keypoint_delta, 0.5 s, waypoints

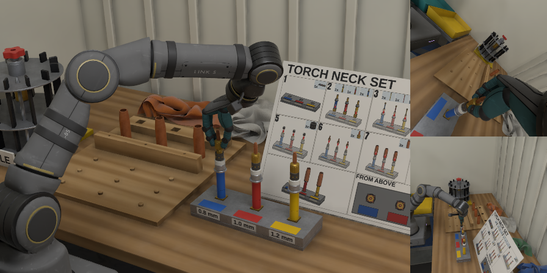R -3 629 1237, 0 100 0, -76 0 65, 11, tips 13 26 104, 17 51 105, 4 49 105. Base. Camera 792, -2 45 89, 100 5 0

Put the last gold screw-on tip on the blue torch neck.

R500507500491500507508500493t501507498i500495499m500497499 B500500500
